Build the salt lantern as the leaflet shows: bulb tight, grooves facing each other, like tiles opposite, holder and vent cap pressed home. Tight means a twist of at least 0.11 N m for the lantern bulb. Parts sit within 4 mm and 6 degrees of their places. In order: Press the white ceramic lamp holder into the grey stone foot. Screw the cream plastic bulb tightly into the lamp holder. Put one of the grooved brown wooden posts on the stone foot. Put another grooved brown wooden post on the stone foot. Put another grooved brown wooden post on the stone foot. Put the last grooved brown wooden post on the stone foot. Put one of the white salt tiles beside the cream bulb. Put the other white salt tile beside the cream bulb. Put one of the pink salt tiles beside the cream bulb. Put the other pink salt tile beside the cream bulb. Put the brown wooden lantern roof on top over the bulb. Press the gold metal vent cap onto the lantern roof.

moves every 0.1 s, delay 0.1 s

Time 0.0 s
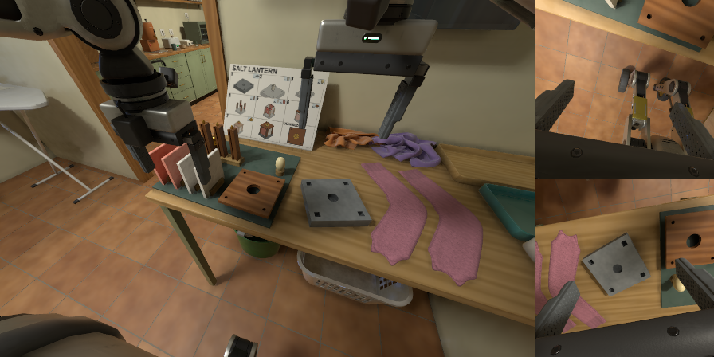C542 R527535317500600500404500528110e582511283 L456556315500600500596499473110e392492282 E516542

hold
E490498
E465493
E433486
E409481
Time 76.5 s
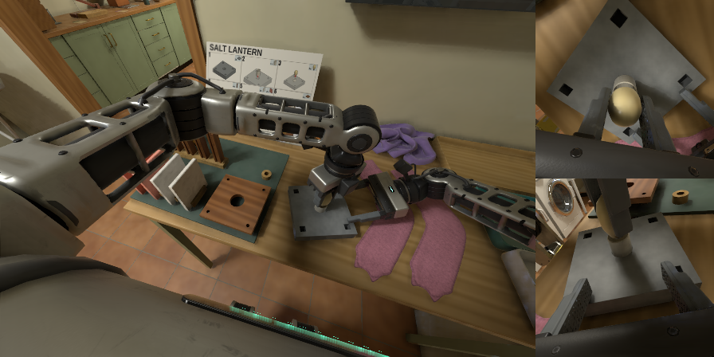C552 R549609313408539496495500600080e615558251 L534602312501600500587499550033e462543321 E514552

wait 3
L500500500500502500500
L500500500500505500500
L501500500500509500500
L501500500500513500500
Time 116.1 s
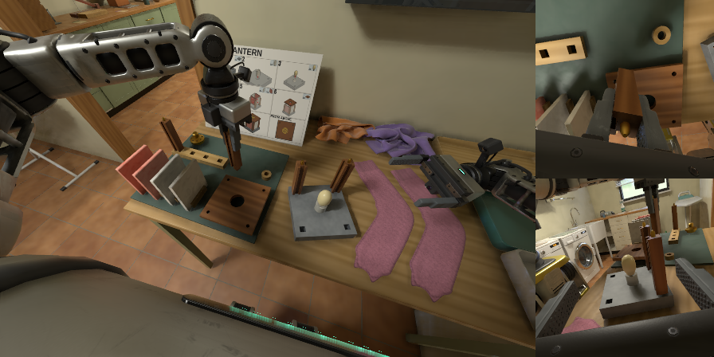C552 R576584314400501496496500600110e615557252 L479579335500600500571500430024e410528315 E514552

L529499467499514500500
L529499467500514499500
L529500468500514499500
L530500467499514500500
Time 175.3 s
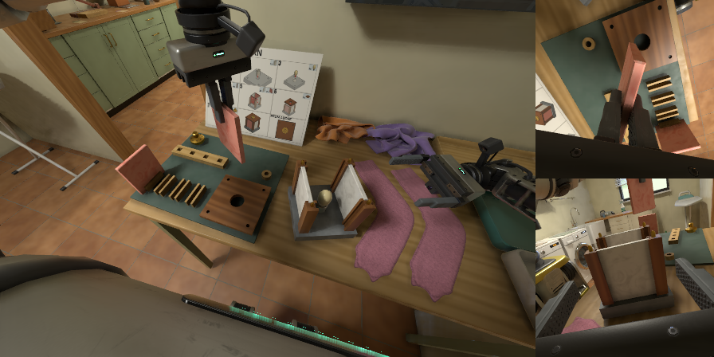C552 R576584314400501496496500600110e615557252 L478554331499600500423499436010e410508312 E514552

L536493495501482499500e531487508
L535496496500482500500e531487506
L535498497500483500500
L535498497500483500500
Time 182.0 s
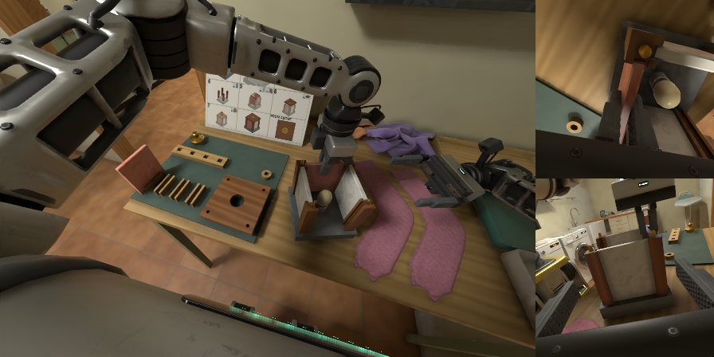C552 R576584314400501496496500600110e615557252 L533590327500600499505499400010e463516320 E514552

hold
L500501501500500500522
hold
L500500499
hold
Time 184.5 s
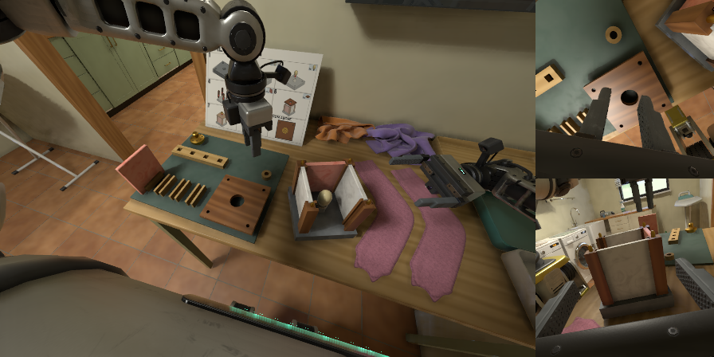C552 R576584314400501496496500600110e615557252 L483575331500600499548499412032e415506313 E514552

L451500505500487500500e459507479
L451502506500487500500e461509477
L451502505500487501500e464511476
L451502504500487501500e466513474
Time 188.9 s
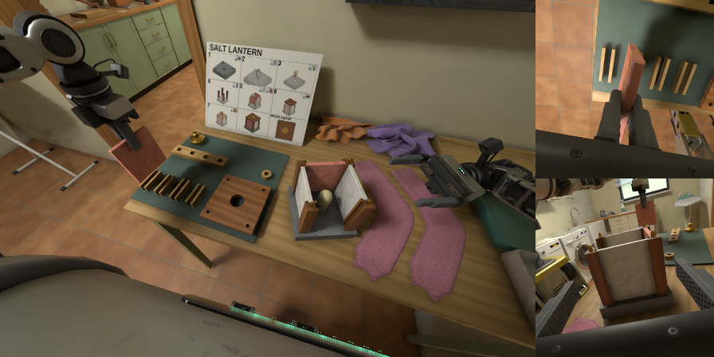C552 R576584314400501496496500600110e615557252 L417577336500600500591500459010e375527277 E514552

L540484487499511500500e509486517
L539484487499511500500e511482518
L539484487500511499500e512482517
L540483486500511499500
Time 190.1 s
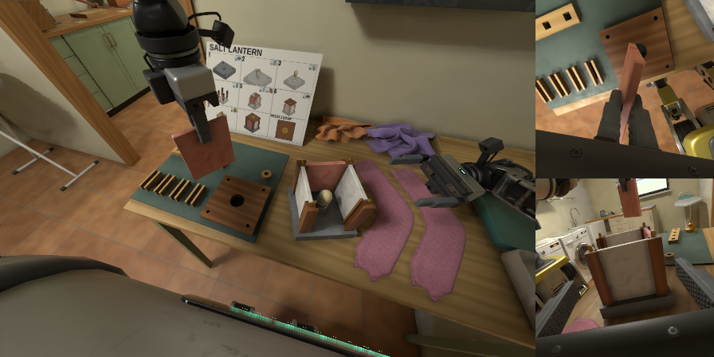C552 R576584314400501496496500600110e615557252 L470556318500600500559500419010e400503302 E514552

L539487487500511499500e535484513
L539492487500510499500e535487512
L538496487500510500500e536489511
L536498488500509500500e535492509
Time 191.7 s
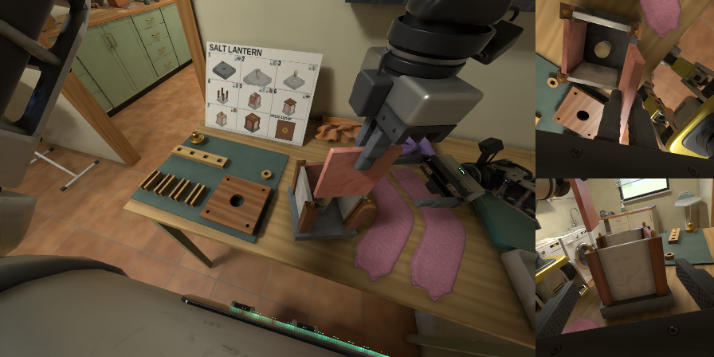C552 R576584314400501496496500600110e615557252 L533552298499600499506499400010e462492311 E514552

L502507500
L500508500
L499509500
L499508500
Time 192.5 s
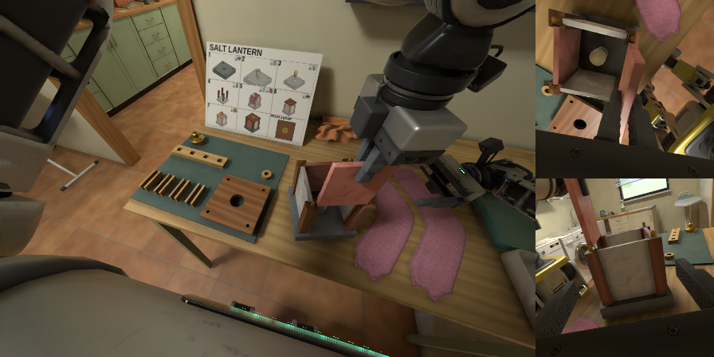C552 R576584314400501496496500600110e615557252 L534558297500600499505499400010e464495312 E514552

hold
hold
L499499500
L498499500
L498500500
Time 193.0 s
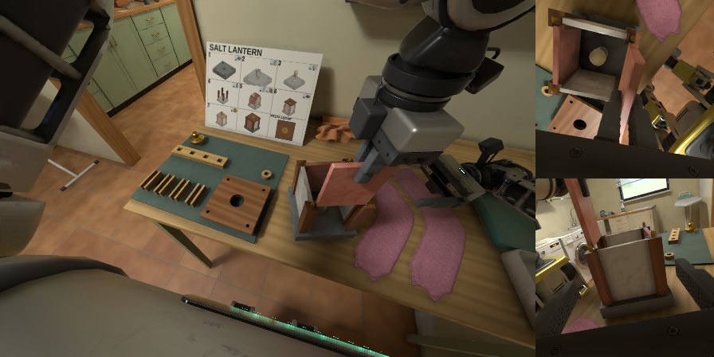C552 R576584314400501496496500600110e615557252 L534559297500600499505499400010e464496312 E514552

L499501500
L500503500
L500504500
L500505500
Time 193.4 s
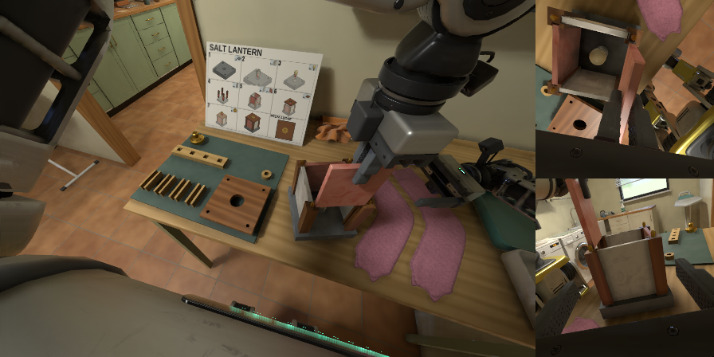C552 R576584314400501496496500600110e615557252 L534560297500600499505499400010e464496313 E514552

L500504500
hold
hold
hold
L500501501
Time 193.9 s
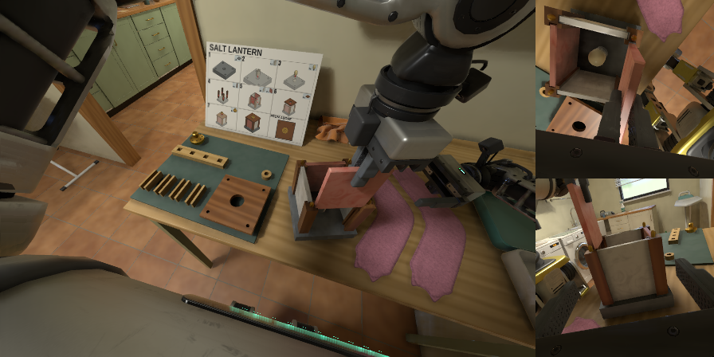C552 R576584314400501496496500600110e615557252 L534561297500600499505499400010e464497313 E514552

L500503501
L501506500
L501509499e503501500
L500512499e502502500
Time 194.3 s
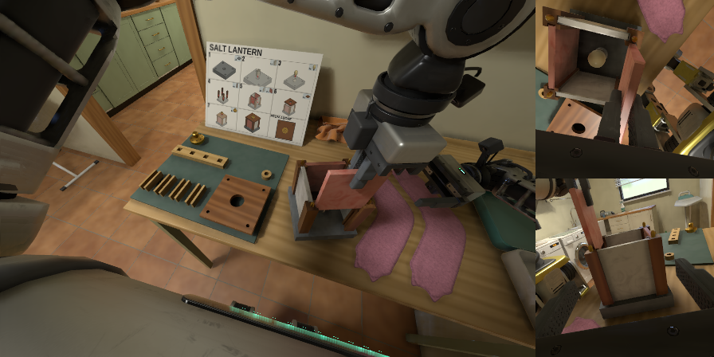C552 R576584314400501496496500600110e615557252 L534564297500600499505499400010e465498313 E514552

L499514500e502505502
L499515500e502506502
L500515500
L500515499
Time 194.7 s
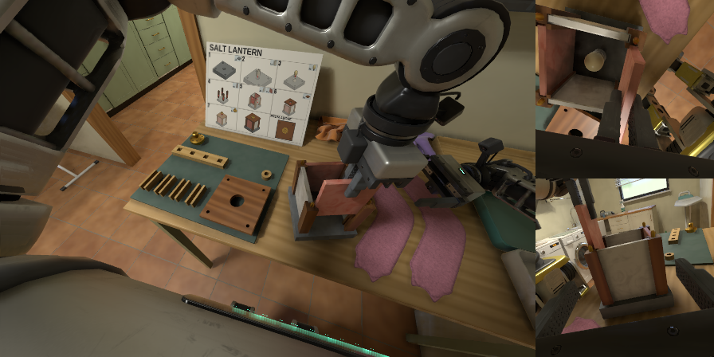C552 R576584314400501496496500600110e615557252 L534570297500600499505499400010e465499314 E514552

L501515500
L500515500
L500514501
L500513500
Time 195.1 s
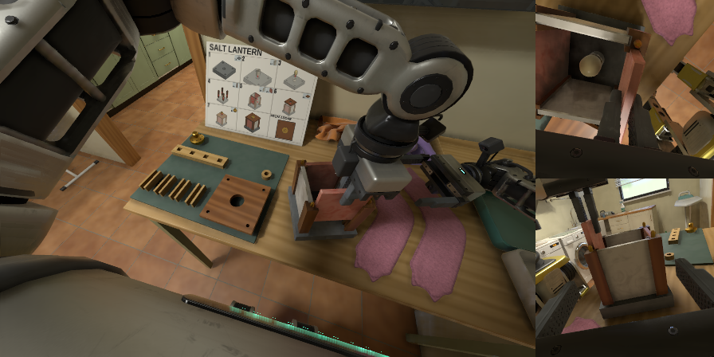C552 R576584314400501496496500600110e615557251 L534578297500600499505499400010e467504315 E514552

L500514500
L500514500
L501513500
L501511500
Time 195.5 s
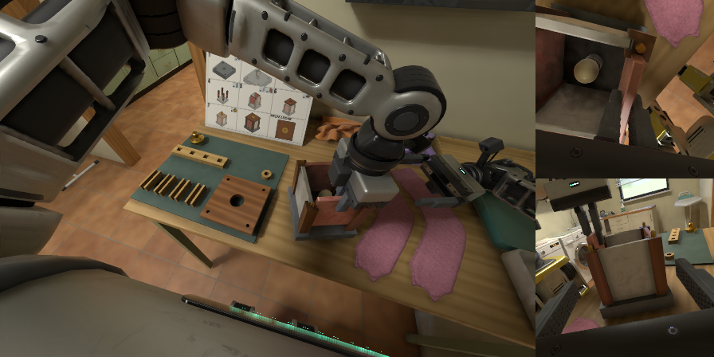C552 R576584314400501496496500600110e615557251 L534584297500600499505499400010e468506316 E514552

L500510499e503502500
L500507499e503500499
L500505500
L500503501
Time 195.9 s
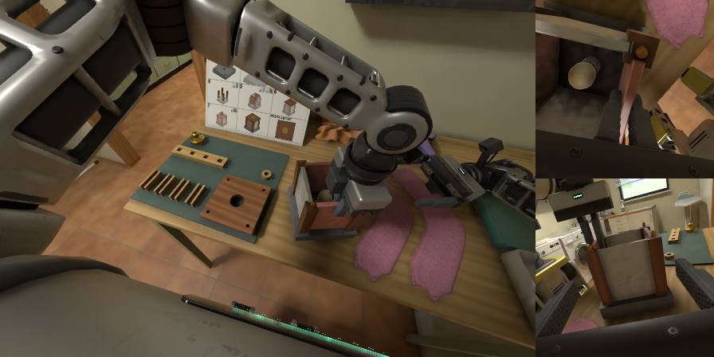C552 R576584314400501496496500600110e615557252 L534588297500600499505499400010e469508316 E514552

L500503500
hold
hold
L500499500
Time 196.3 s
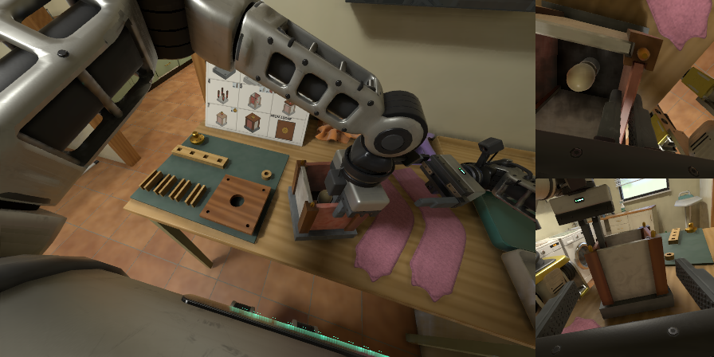C552 R576584314400501496496500600110e615557252 L534589297500600499505499400010e470509316 E514552

hold
hold
L500500500500500500522
hold
L500501500
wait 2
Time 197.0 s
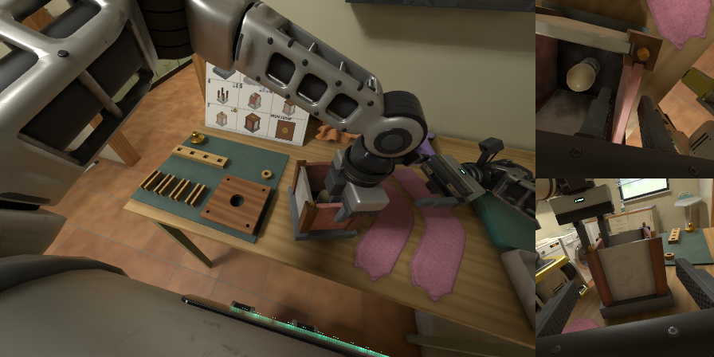C552 R576584314400501496496500600110e615557252 L535589297500600499505499400032e470509316 E514552

hold
L500497500
L500494501
L500490501
L500485500
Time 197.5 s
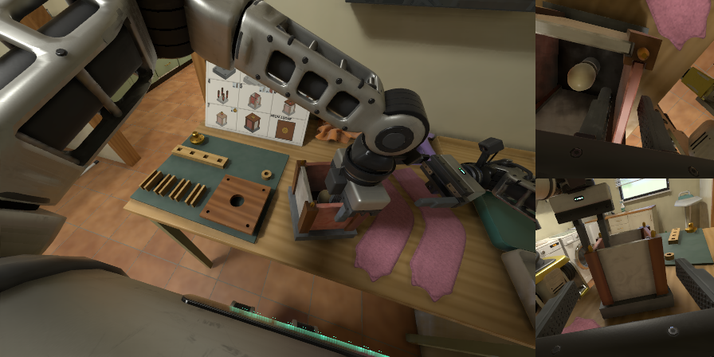C552 R576584314400501496496500600110e615557252 L535588297500600499505499400032e469509316 E514552

L500480500
L500477500
L499479500
L499483500
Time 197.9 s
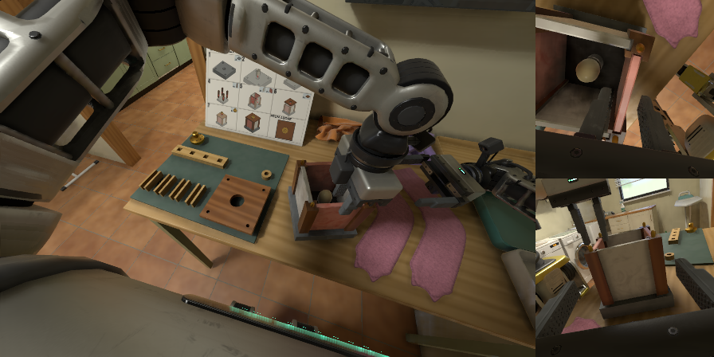C552 R576584314400501496496500600110e615557252 L535579297500600499505499400032e467504315 E514552

L500489500e499492497
L500493500
hold
hold
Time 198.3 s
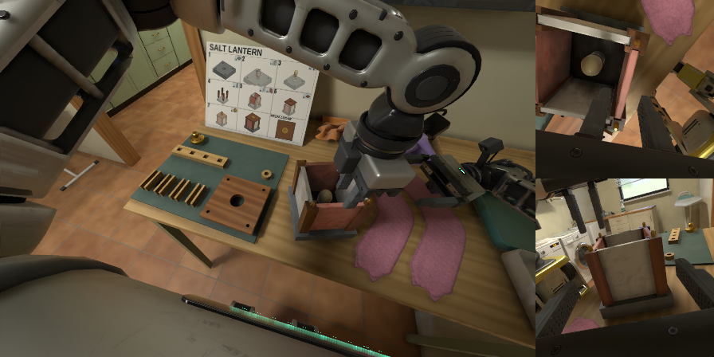C552 R576584314400501496496500600110e615557252 L534574297500600499505499400032e466502315 E514552

hold
L496500502500501500540
L491499505500502500540
L481496508500504500540
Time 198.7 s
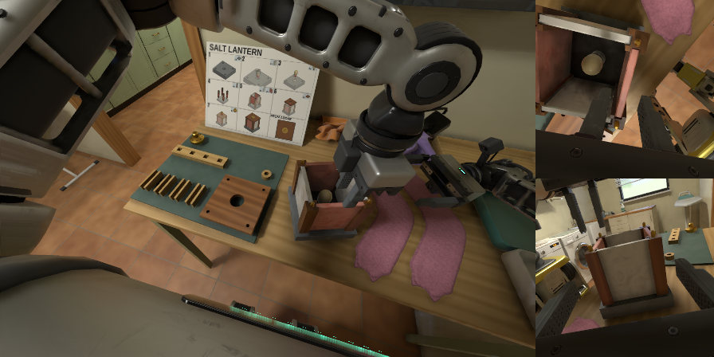C552 R576584314400501496496500600110e615557252 L534574298500600499504499400032e466502315 E514552

L473494512500506500518
L466494516500507500500
L463495518500508500500e460498504
L462498520500509501500e461499502
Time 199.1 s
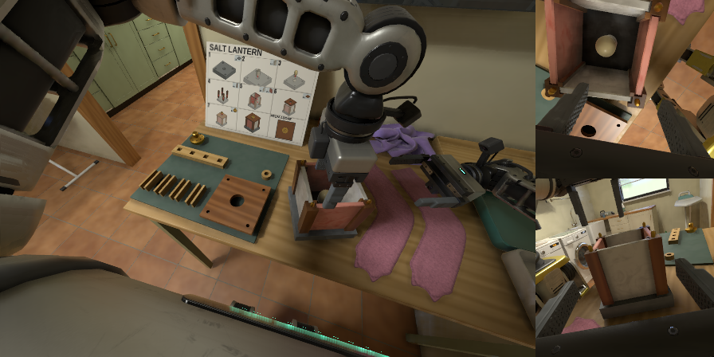C552 R576584314400501496496500600110e615557252 L522572303500600499496499400080e453502318 E514552

L462502522500509501500
L463505523500508500500
L463506524500508500500
L462506524500509501500
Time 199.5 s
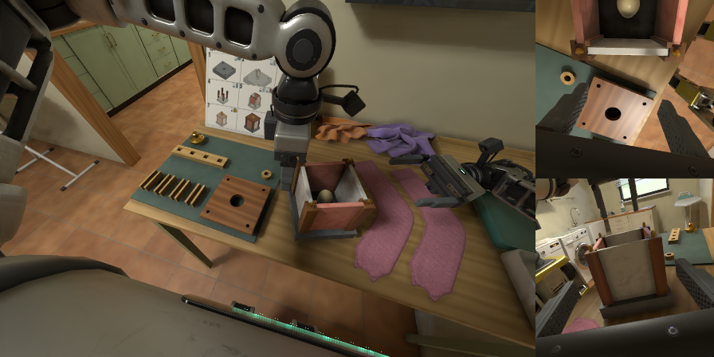C552 R576584314400501496496500600110e615557252 L506573313500600500483500402080e435504318 E514552

L463506524500509501500e464507493
L465510522500508500500e469508492
L469516520500507500500
L476526514500505501500
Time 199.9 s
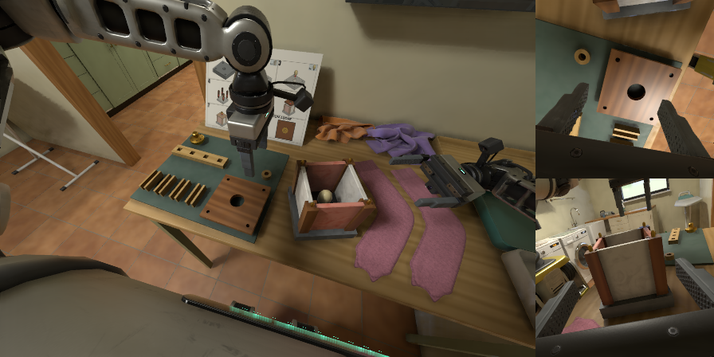C552 R576584314400501496496500600110e615557252 L489576323500600499470499405080e419508316 E514552

L483535509
L488538505
L492537503e496514502
L495531501
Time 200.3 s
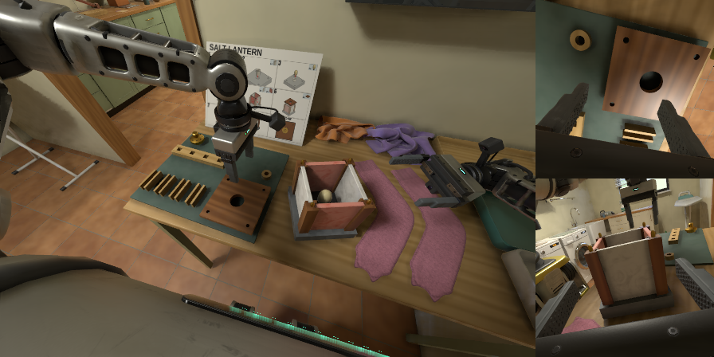C552 R576584314400501496496500600110e615557252 L480592328499600499465499406080e413517316 E514552

L497525499
L497521499
L498518499
L500515499
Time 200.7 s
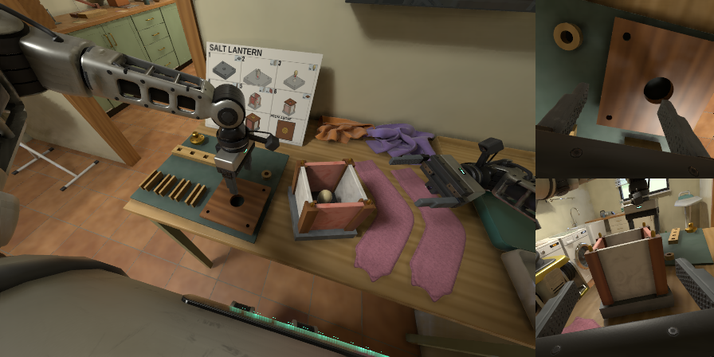C552 R576584314400501496496500600110e615557252 L479602328499600499465499406080e413521316 E514552

L502513499
L502509500
L500504501
hold
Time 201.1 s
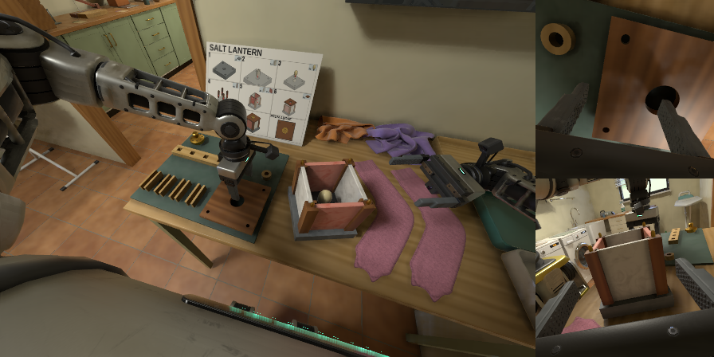C552 R576584314400501496496500600110e615557252 L479608328499600499465499406080e414524317 E514552

hold
hold
L501501500500500500490
L502502499
L503504499
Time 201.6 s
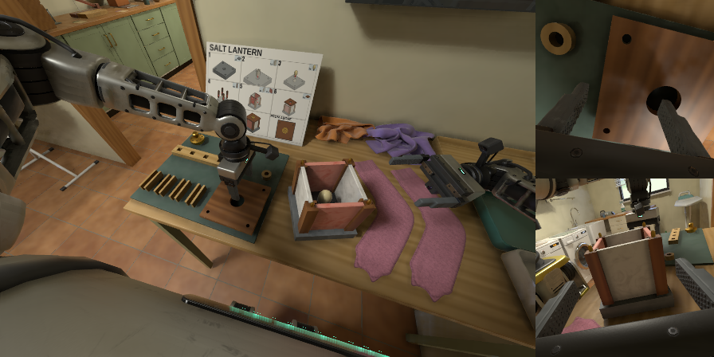C552 R576584314400501496496500600110e615557252 L479608328499600499465499406070e414524317 E514552

L503506498
L502508499
L500509500
L500508500
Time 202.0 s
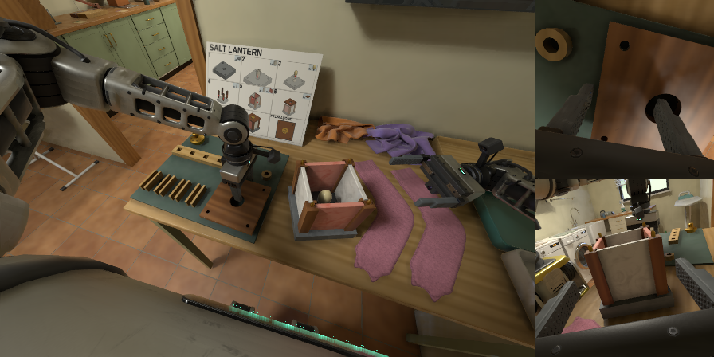C552 R576584314400501496496500600110e615557252 L480611327499600499465499406070e416526318 E514552

L500507500
L500505500e503500501
L500503500e502498501
L500501500
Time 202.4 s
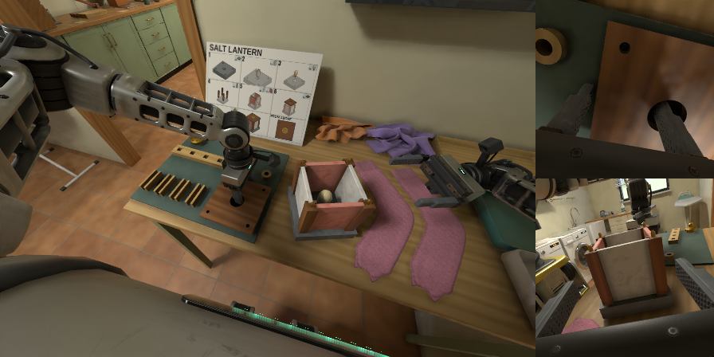C552 R576584314400501496496500600110e615557252 L480614327499600499465499406070e417527319 E514552

hold
hold
hold
L500500501500500500460
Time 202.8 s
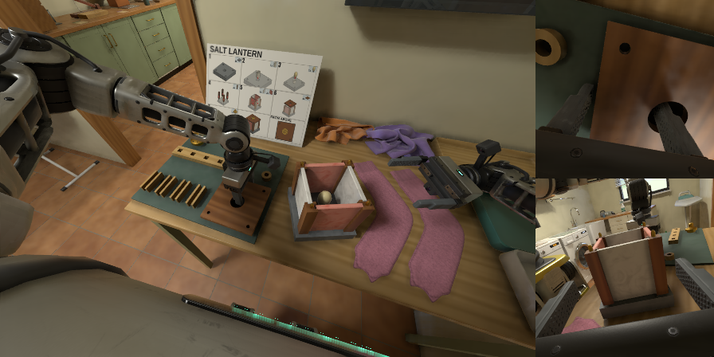C552 R576585314400501496496500600110e614557252 L480616327499600499465499406070e417528319 E514552

L499500502500500500460
L499500501500500500460
L500500501500500500490
L500500500500500500490
